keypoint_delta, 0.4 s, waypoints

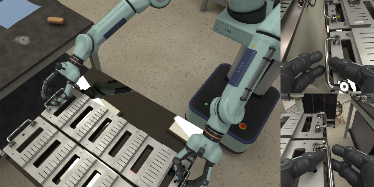R -384 813 525, -56 46 -69, -77 4 64, 10, tips 0 -18 176, 15 18 178, -15 12 176. L 145 810 192, -43 69 -59, -82 -2 57, 11, tips 0 17 175, 15 -18 178, -15 -16 178. Camera 852, -1 83 56, 100 1 0

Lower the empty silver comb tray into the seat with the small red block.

R508472511528498477472501524t500481500i500518500m500523502 L508474512465501525535502476t500525501i500481500m500480500
